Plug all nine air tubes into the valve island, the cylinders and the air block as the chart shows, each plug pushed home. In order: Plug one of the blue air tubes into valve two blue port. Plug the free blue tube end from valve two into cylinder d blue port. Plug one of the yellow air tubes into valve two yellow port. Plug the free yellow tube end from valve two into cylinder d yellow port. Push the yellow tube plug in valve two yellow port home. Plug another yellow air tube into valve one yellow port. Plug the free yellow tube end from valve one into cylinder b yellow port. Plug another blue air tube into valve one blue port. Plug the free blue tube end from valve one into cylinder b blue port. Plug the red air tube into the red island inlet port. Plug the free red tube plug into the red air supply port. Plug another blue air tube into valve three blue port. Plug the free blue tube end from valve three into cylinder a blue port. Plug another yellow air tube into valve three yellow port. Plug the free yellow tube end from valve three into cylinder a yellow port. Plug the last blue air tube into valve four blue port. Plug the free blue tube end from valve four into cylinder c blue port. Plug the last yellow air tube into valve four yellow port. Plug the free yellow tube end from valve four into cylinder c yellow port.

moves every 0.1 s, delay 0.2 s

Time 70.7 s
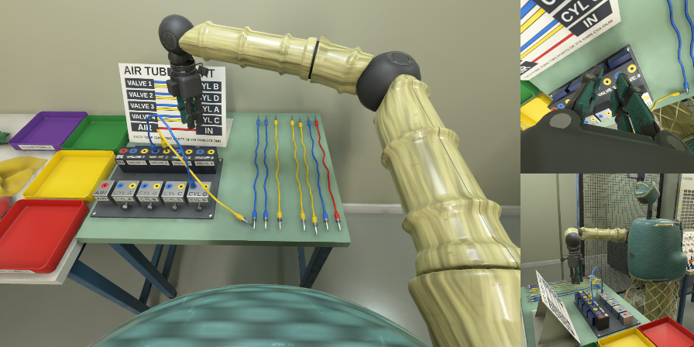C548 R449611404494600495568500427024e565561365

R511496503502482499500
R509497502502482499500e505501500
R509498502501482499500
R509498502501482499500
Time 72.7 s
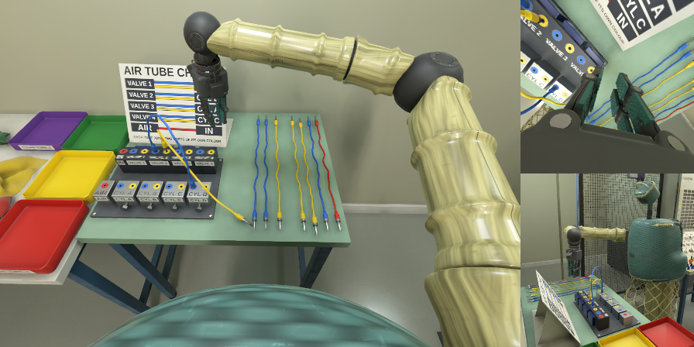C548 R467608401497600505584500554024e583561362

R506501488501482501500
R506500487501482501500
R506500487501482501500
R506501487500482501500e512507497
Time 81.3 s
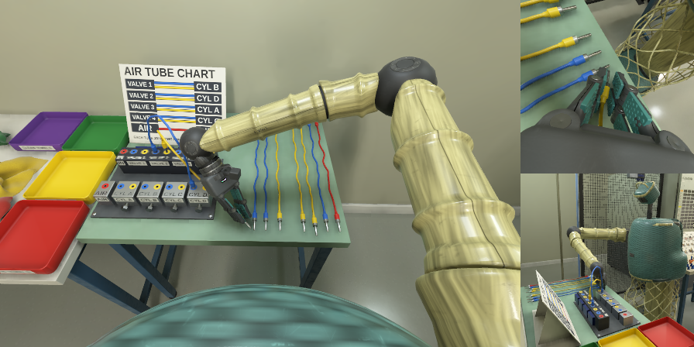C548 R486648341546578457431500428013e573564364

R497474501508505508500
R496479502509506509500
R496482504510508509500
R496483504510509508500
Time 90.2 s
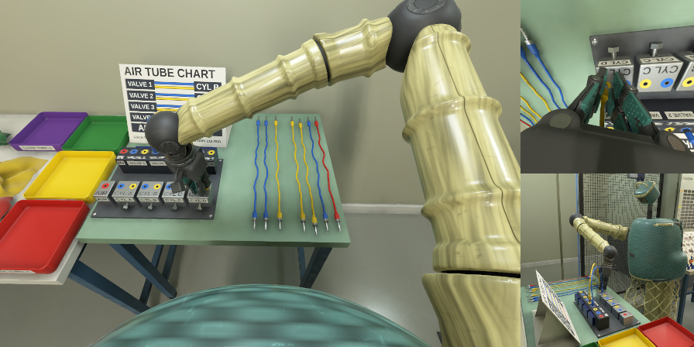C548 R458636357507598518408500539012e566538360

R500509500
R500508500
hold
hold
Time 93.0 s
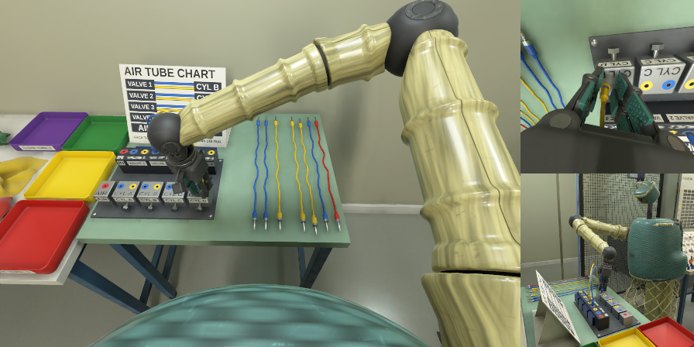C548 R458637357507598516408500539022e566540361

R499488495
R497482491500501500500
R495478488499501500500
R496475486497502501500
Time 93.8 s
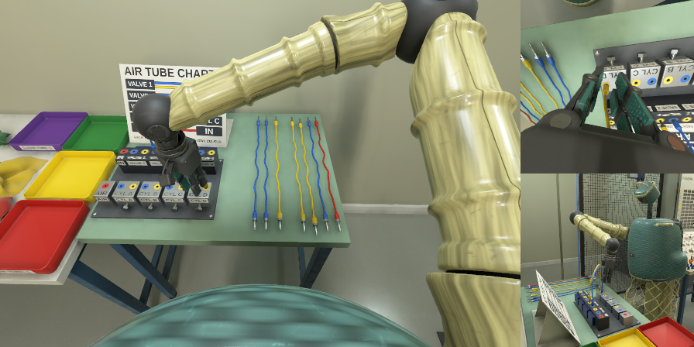C548 R457623349505599511410500543022e568533358

R527493499498517501500e529499494
R523495500498517501500
R521497500499517500500
R518498501500517500500
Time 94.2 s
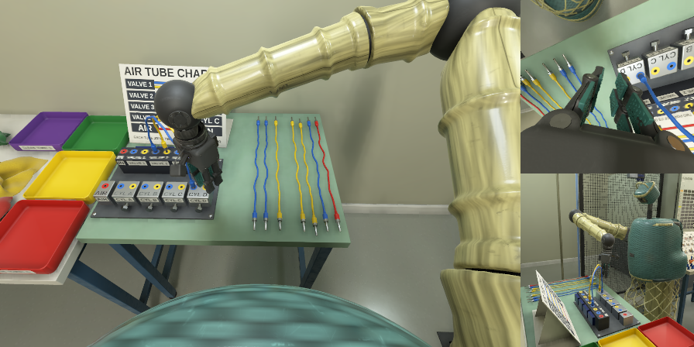C548 R469618349505600507423500564022e580531356

R515498502500517499500
R514499504500517499500
R512499506500517499500
R511499509500517499500
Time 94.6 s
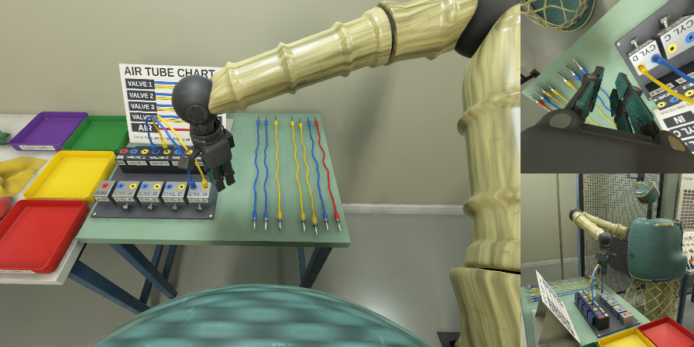C548 R476617349507600505442500582022e588529353

R511499511501516498500
R510499512501516498500
R510499513501517498500
R510499513500517498500
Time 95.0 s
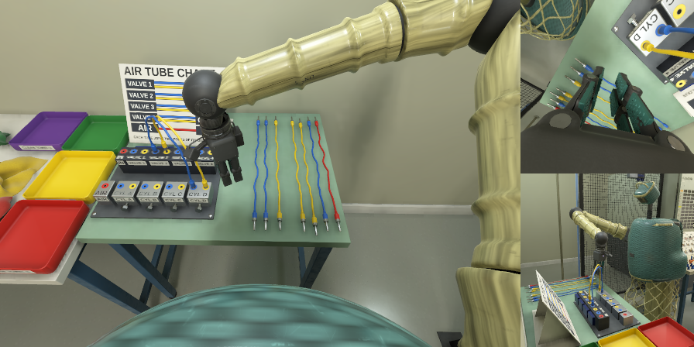C548 R482617353509599503465500594022e591526351

R510499512500516498500e504499499
R509499510501515498500
R508500508501513498500
R505499506500509499500
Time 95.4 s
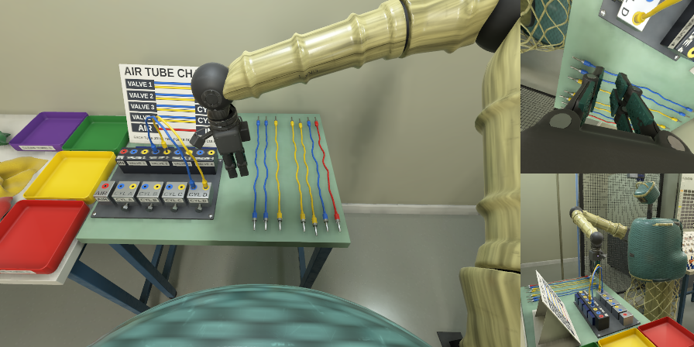C548 R486617359513599501490500599022e593526350

R503498504500505499500
hold
R500500500500501500500
hold
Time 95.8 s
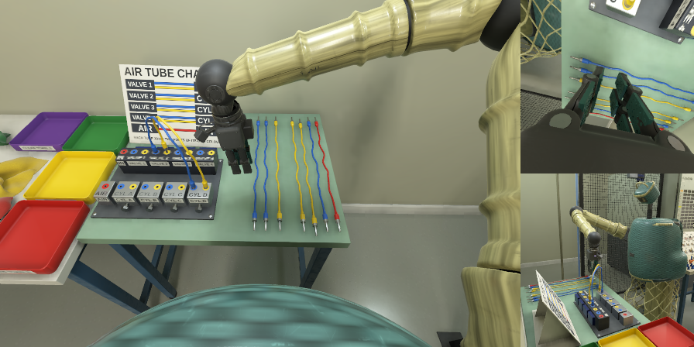C548 R488617361514599500501500600022e594525350

hold
R499499502500502500503
R497499504500504500500
R495499508500508500500
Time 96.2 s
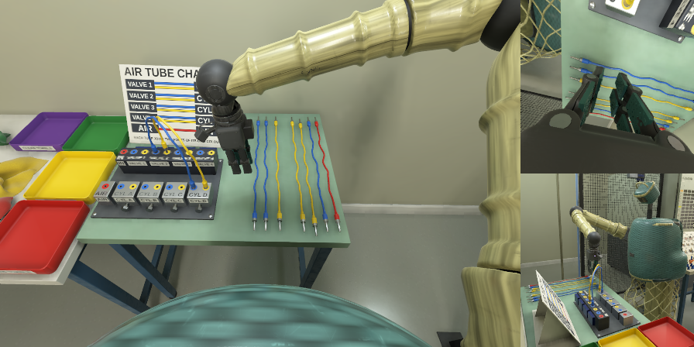C548 R488617361514599499503500600022e594525350

R494500512500512499500
R493500516500515499500
R492500518500517500500
R492500520500518500500
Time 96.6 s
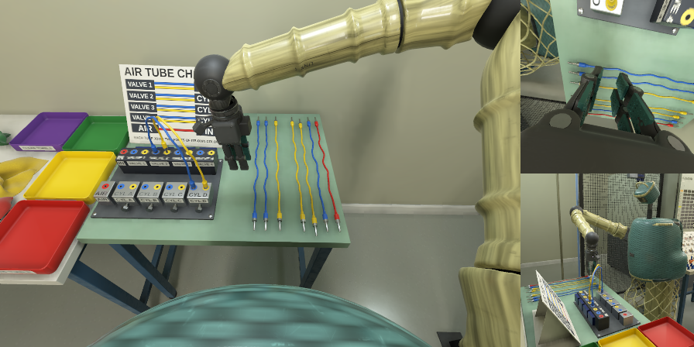C548 R486617366515599497517500599025e592524350

R491500522500518499500
R491499522500518499500
R491499522501518500500e490504504
R492499520500518500500
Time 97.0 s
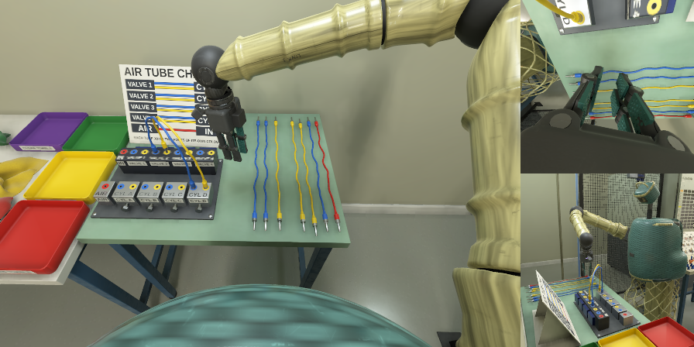C548 R482617375514599492543501590025e587524352

R493498520500518500500
R493498520500518499500
R492499520500518499500
R493500519500518500500
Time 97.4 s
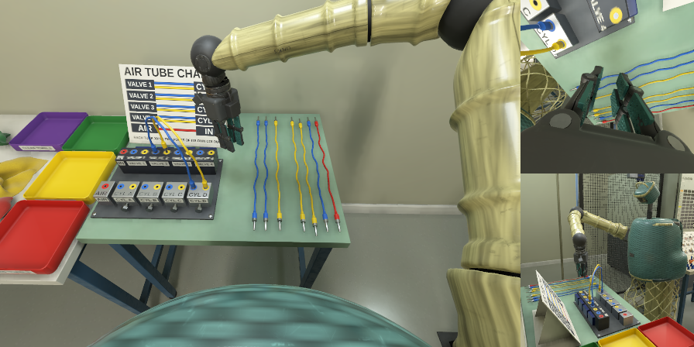C548 R479616384512599489566501575025e582526353

R494500517500518500500
R493500515500518500500
R491500513501518500500
R490500512501518500500
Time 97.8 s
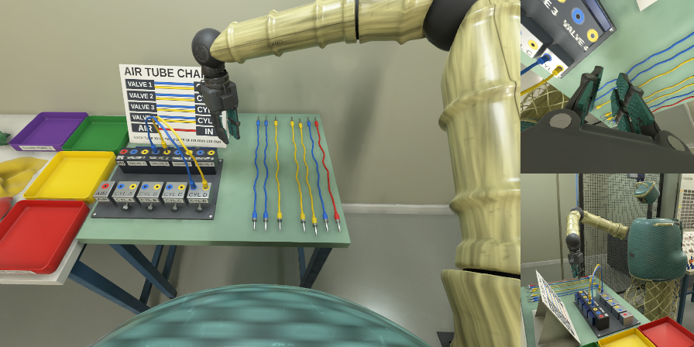C548 R476616392509598485584501554025e577526355

R490500511500518500500
R491500510500518500500
R491499508500518500500
R491498507500518500500
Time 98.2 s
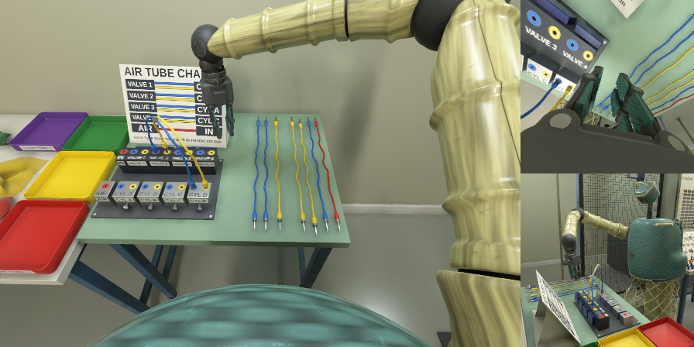C548 R472616397505598483596500529025e573527356

R490499506500518500500
R490501507501518500500
R490501506501517500500
R491501505500517500500
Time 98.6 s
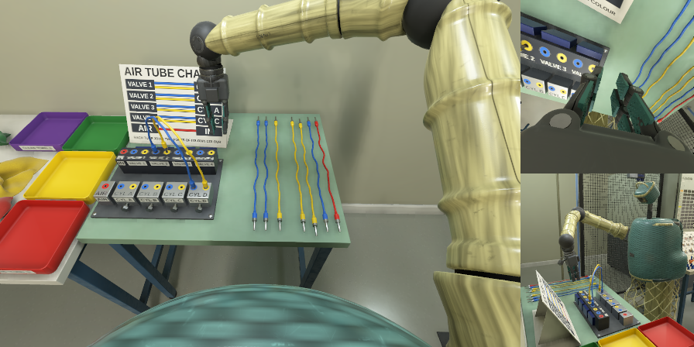C548 R468616401500598482600500501025e570526356

R492502504500518500500
R491503504500519500500
R489504504500518500500
R489504503501518500500
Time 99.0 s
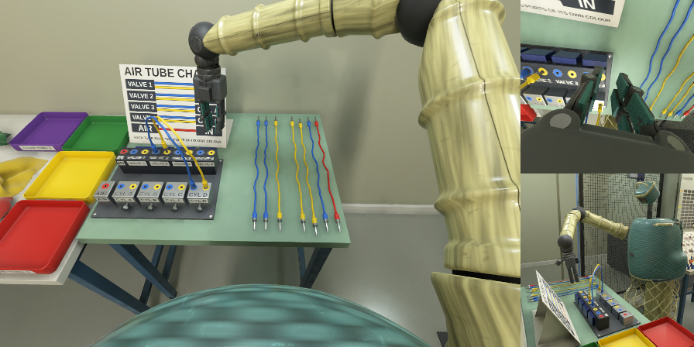C548 R464617403496598483597500474025e567525356

R489504503501518501500
R489504503500518501500
R489505502500518500500
R486505502500518500500
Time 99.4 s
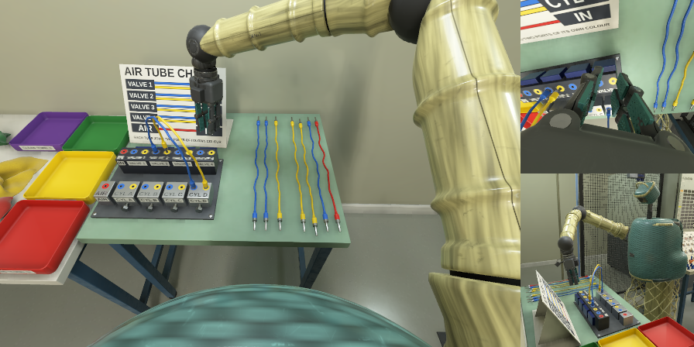C548 R459618404491598485586500449025e563524355

R482504501500518500500
R481505501500518500500
R479507500501518500500
R475509497501517500500
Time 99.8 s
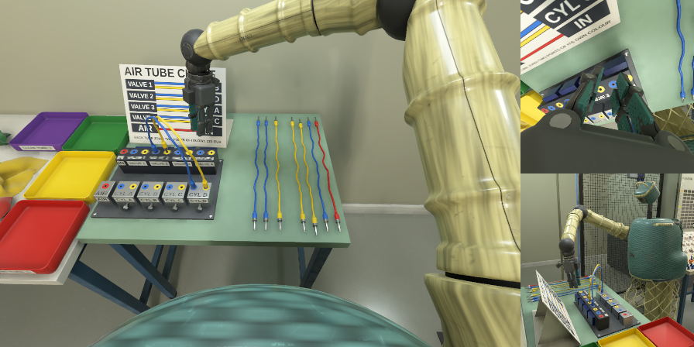C548 R452621405487598487568500427025e558523355

R471511494500516500500
R472511491500513500500
R475510488500509500500
R482506488500505500500
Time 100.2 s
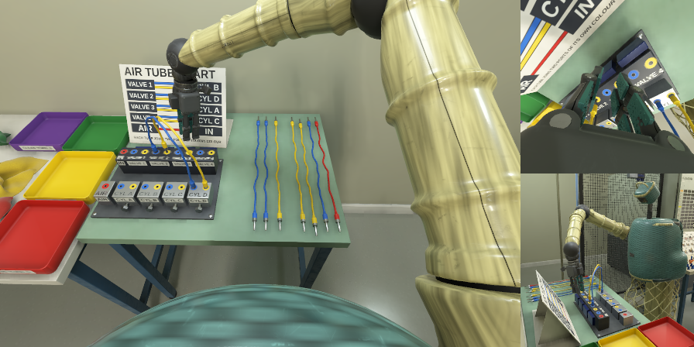C548 R441625404485598491548499412025e548522355

R490503493501503501500
R496501497
R499500499
R500500500500500500500
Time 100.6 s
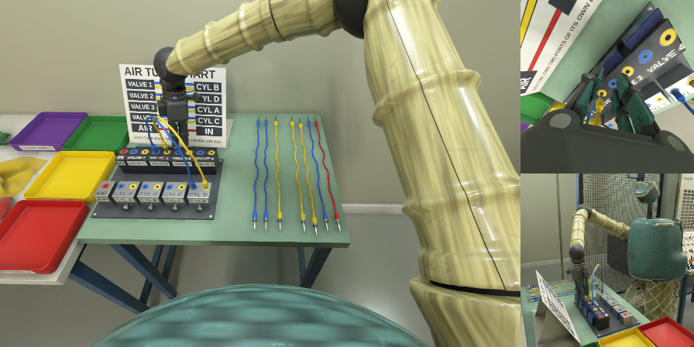C548 R434628400484598493541500409025e541521354

hold
R499500499
R497500499
R495500498
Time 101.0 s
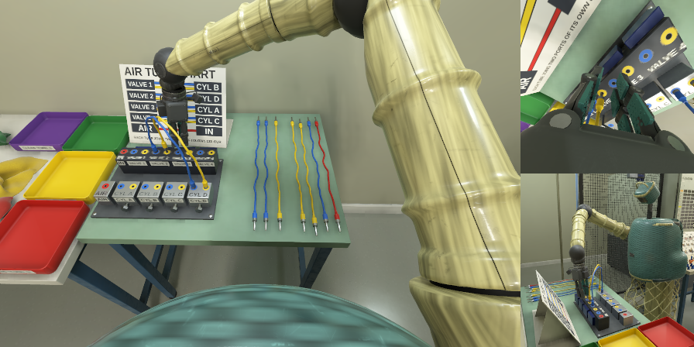C548 R434628400484598493541500409025e541521353

R493500496
R491500495
R490500495
R490501495
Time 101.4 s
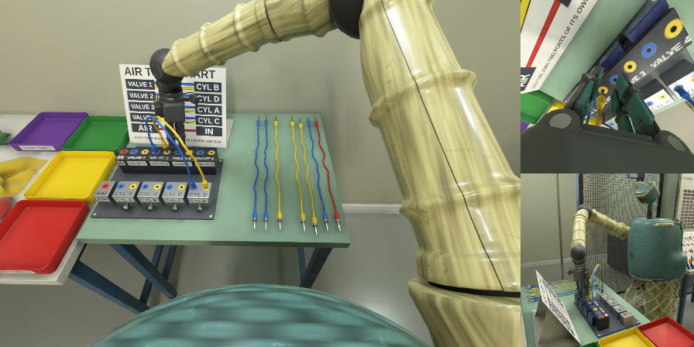C548 R432628398484598493541500409025e539521353

R491501497
R494500498
hold
R499500499
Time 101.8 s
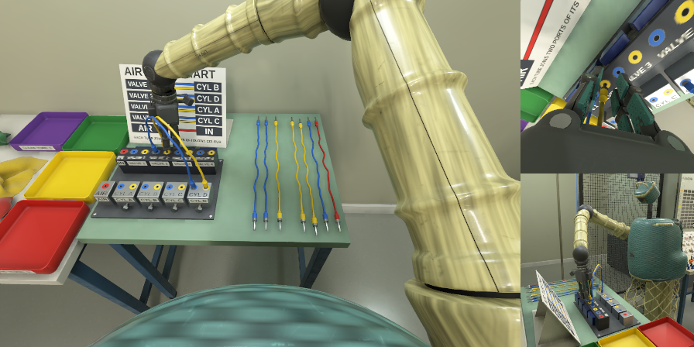C548 R428628397484598493541500409025e536522353

hold
hold
R500500500500500500474
hold
hold
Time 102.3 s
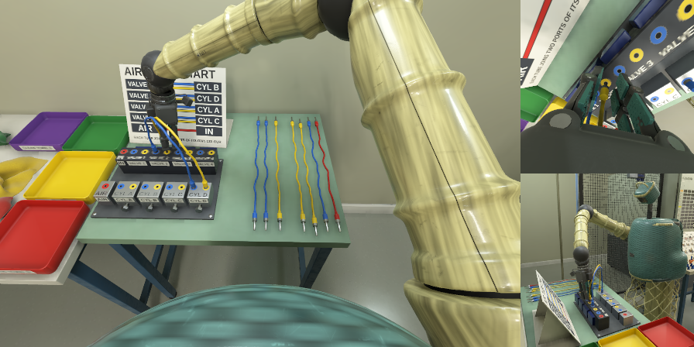C548 R427628396484598493541500409025e535522353

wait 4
R500501500
R500503500
R501505499
R501506499
R501506499
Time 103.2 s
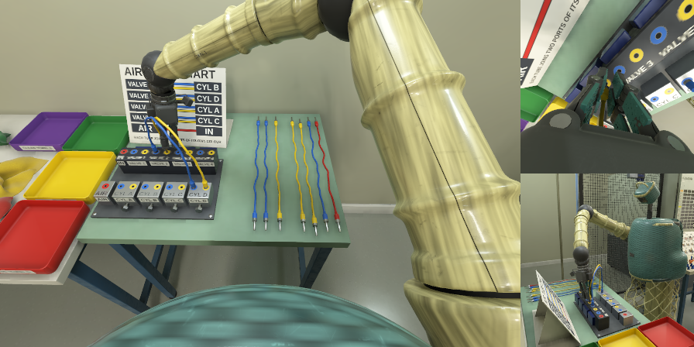C548 R427629397484598493541500409012e536522353

R500507500
R500509500
R500510500
R500511500
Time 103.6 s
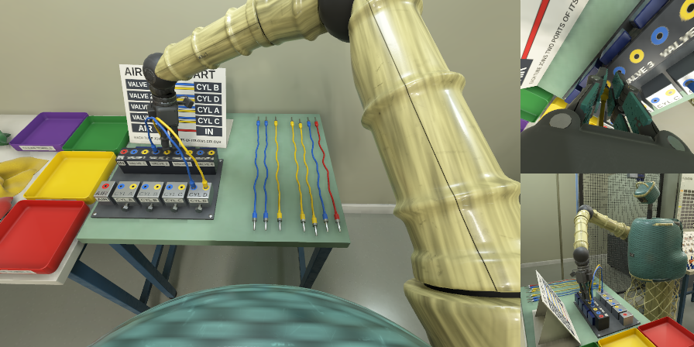C548 R427630397483598493541501409012e536523354

R501511500
R501510500
R501509500500501498500
hold
